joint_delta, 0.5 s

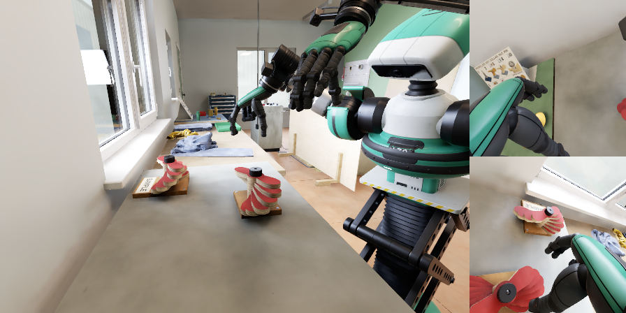R joints 152 54 -118 114 86 -106 107, 486 -278 231, -1 0 -100, 50 -87 0, 80, tips 15 -1 124, 24 94 126, 6 94 125, -10 40 66, -22 39 59. L joints 132 20 -80 88 -97 97 -113, 524 -10 333, 0 0 -100, -100 0 0, 96, tips 15 12 123, 21 -106 124, 4 -106 125, -13 -107 122, -28 -104 102. Torso joints 169. Base. Camera 897 276 362, -52 -80 -29, -84 55 -2

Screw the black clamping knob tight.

R501506501501497502489499t500500500i500500500m500500500r500500500l500500500 L500499500500500500500500 B500500500
